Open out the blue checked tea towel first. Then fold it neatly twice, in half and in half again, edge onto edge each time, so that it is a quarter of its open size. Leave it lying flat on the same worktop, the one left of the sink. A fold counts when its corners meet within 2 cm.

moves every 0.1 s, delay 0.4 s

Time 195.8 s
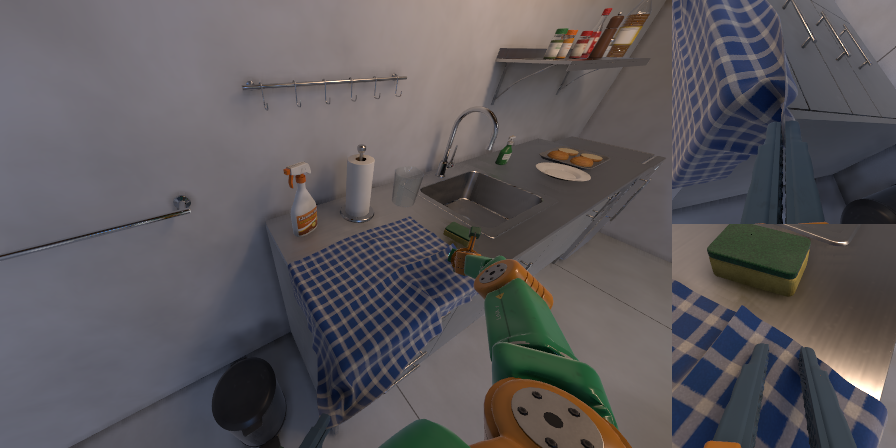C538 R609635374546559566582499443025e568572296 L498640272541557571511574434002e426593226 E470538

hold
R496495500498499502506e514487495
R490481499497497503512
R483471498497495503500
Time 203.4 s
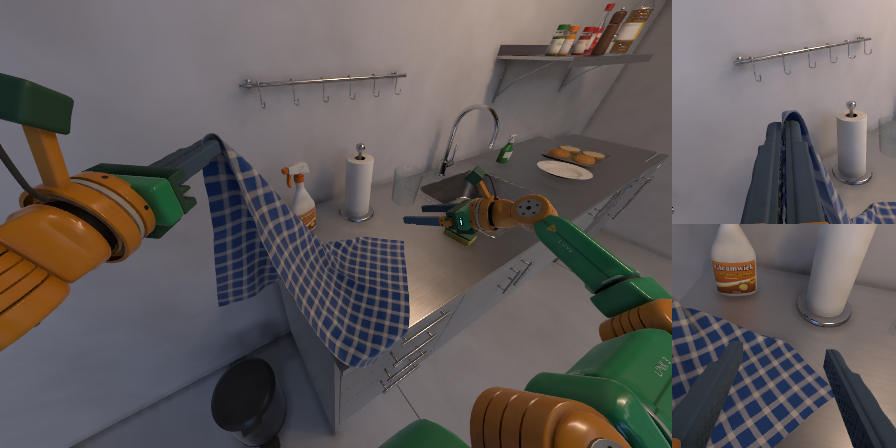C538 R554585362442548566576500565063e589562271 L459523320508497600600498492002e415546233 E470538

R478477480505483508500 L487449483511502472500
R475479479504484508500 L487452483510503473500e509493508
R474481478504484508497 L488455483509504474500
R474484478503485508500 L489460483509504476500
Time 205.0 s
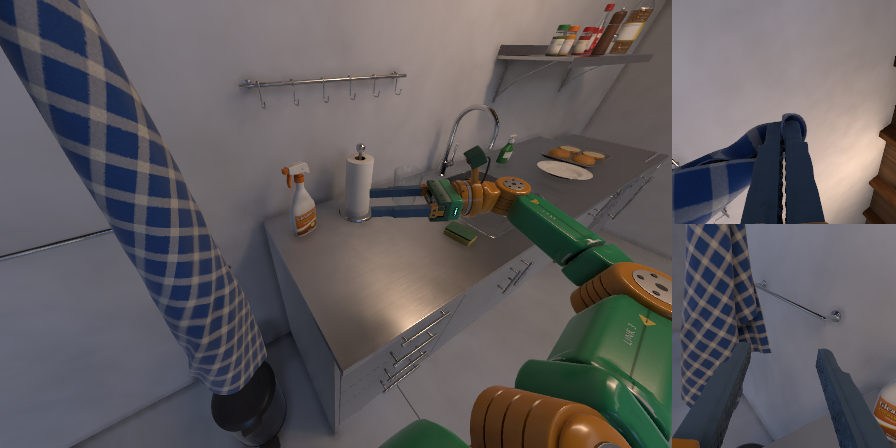C538 R518558334400508506506500600054e584557280 L443463299492456590531414461002e424533237 E470538

R478496483499493504500 L494490488504502492500
R481497485500494503500 L495491490503502493500
R484497487500495502500 L496492492503502494500
R491498491500497501500 L497495494
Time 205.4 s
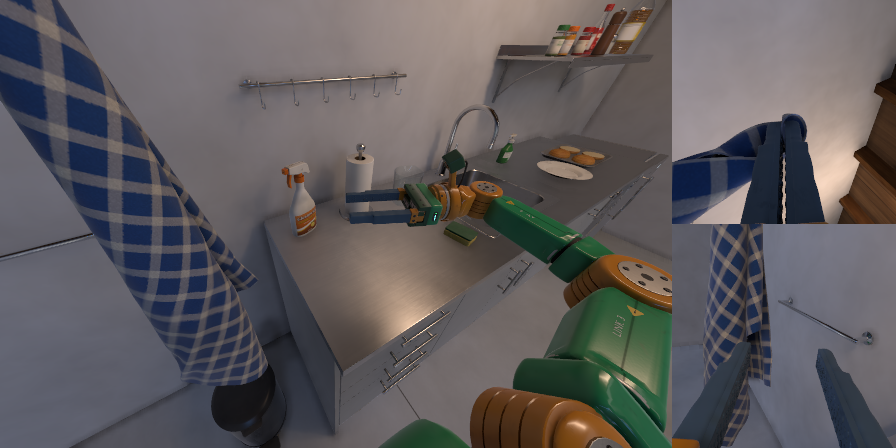C538 R507556327400501494494500600054e583556282 L440457295489453587517412455002e425532237 E470538

hold
hold
hold
hold
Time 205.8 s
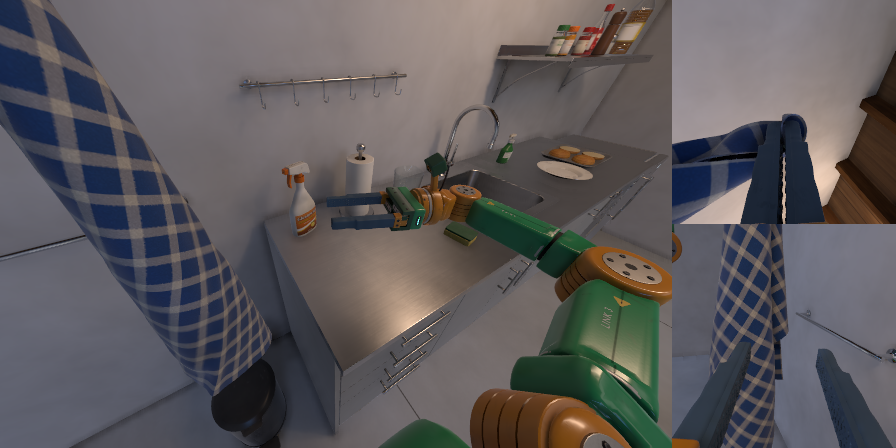C538 R499555321401497486486500599054e581555284 L439454292487450586508413451002e426530236 E470538

hold
R499499498 L499499496
R499498497 L499499495
L499499495
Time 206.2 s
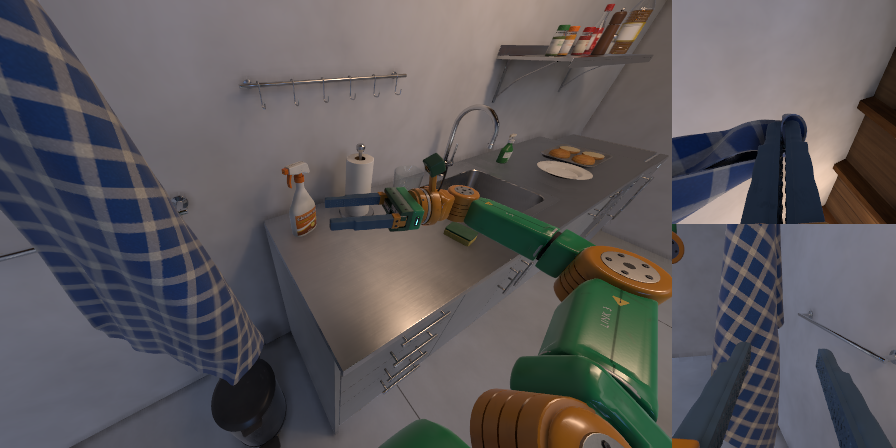C538 R499555321401497485485500599054e581555285 L438454291487450586508413451002e426530236 E470538

hold
hold
hold
hold
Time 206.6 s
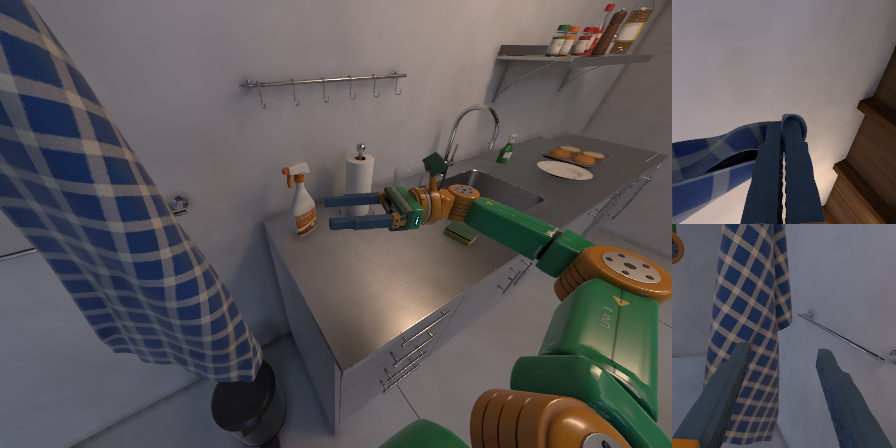C538 R499555321401497486486500599054e581555284 L438453291487450586508413451002e426530236 E470538

E512495
E538485
E569473
E588465
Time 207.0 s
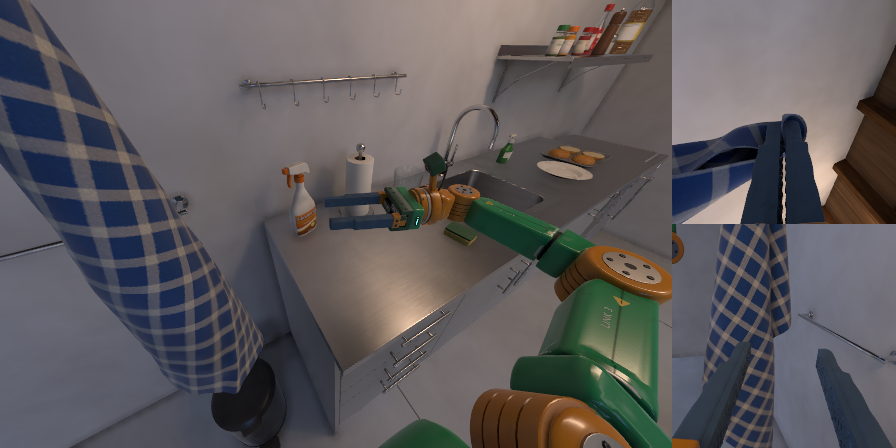C538 R499555321401497486486500599054e581555284 L438453291487450586508413451002e426530236 E470538

E586465
E562475
hold
hold
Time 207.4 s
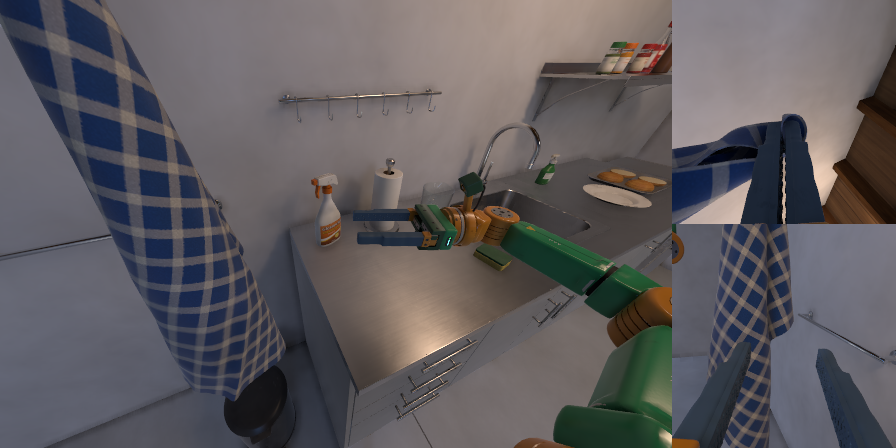C534 R516556320400497502502500600054e590557270 L451455300502450587500413450002e429532248 E480534

hold
hold
hold
hold
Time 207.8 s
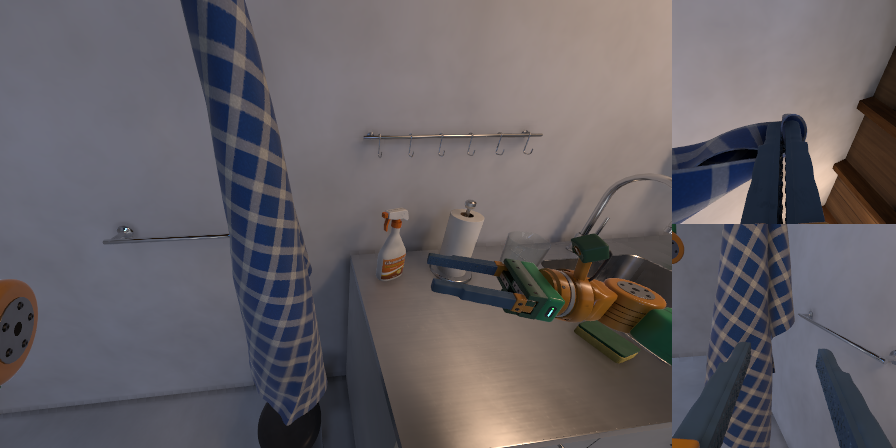C528 R540559313404497528528500596054e600560245 L472458310524450583487413452002e438535265 E494528

hold
hold
hold
hold
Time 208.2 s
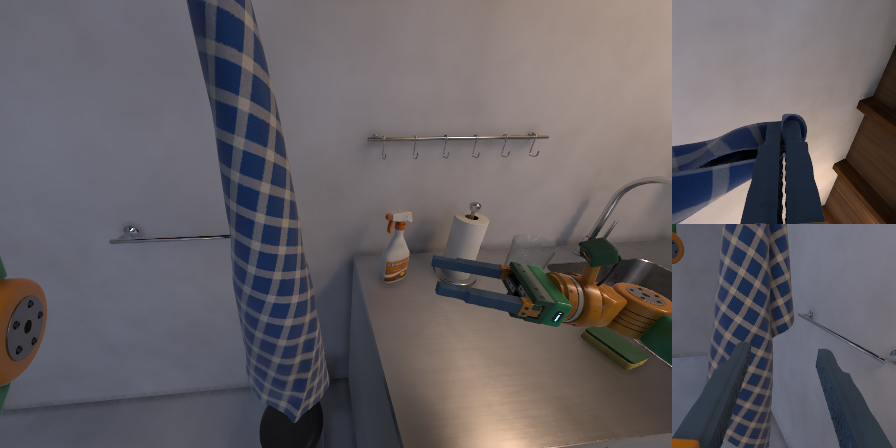C528 R541559312404497529529500596054e600560244 L473458310524450583486413452002e439535266 E495528

hold
hold
hold
hold
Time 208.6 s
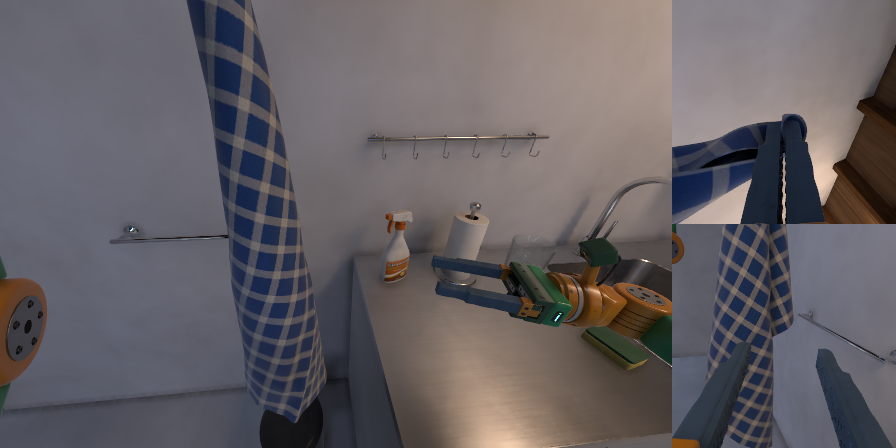C528 R541559312404497529529500596054e600560244 L473458310524450583486413452002e439535266 E495528

hold
hold
hold
hold
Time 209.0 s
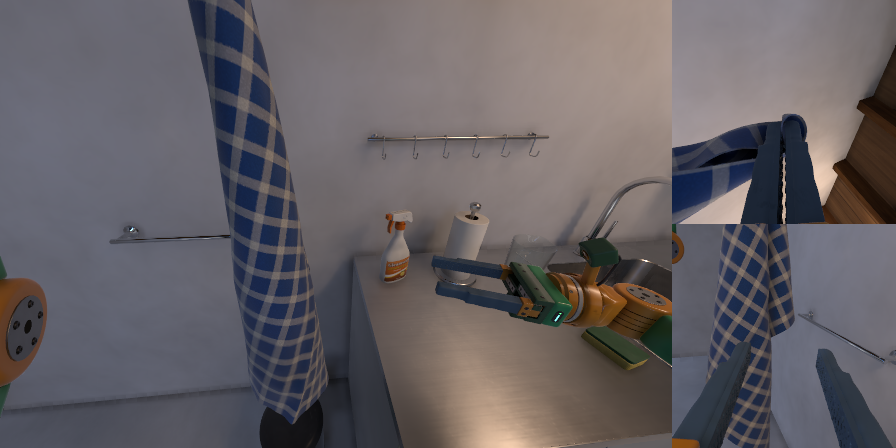C528 R541559312404497529529500596054e600560244 L473458310524450583486413452002e439535266 E495528

hold
hold
hold
hold
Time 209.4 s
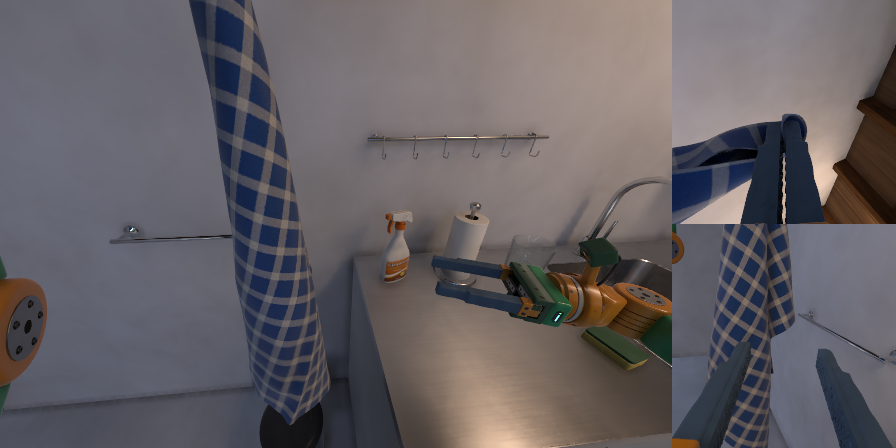C528 R541559312404497529529500596054e600560244 L473458310524450583486413452002e439535266 E495528

hold
hold
hold
hold
hold
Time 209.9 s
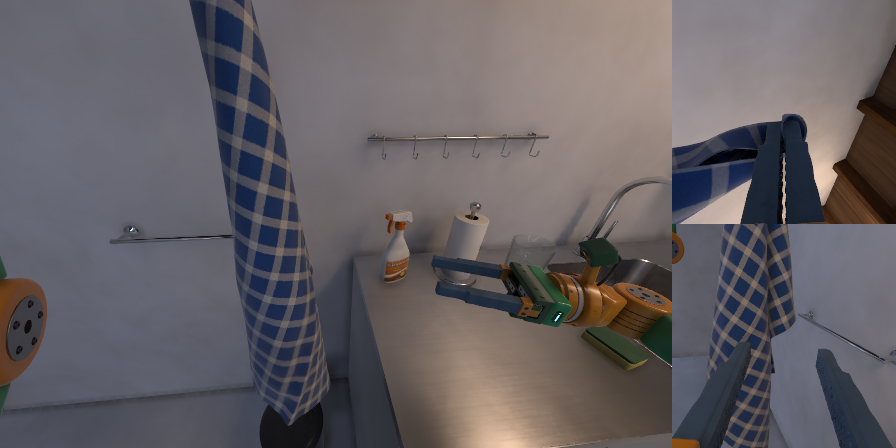C528 R541559312404497529529500596054e600560244 L473458310524450583486413452002e439535266 E495528

hold
hold
hold
hold
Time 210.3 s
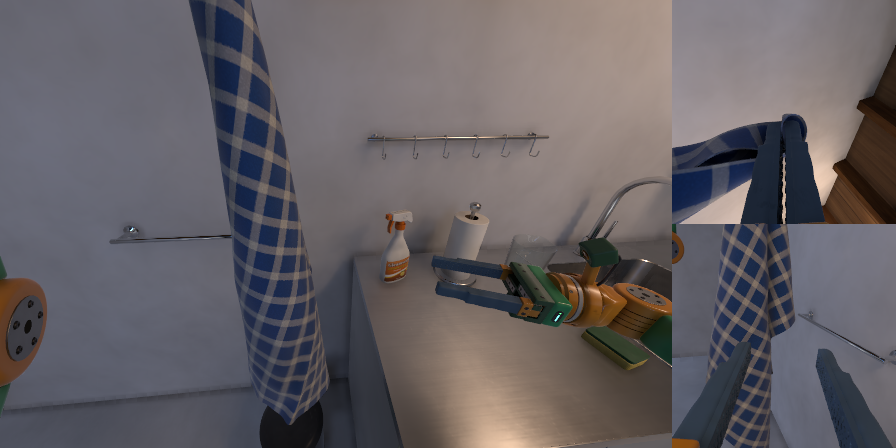C528 R541559312404497529529500596054e600560244 L473458310524450583486413452002e439535266 E495528

hold
hold
hold
hold
